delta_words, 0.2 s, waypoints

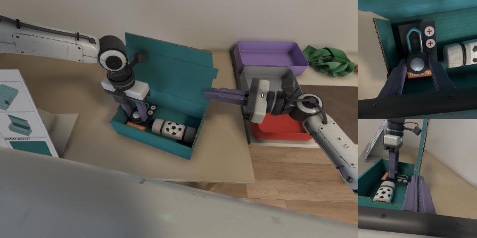R 93 388 342, -92 17 35, 36 -2 93, 2. L -153 494 326, 0 100 0, 94 0 -35, 48. Base. Head 12 58. Camera 543, 0 85 53, 100 0 0

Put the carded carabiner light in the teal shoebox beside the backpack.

R down 1 tipaway 0 close 2 L down 18 tipaway 0 close 4 B500500500
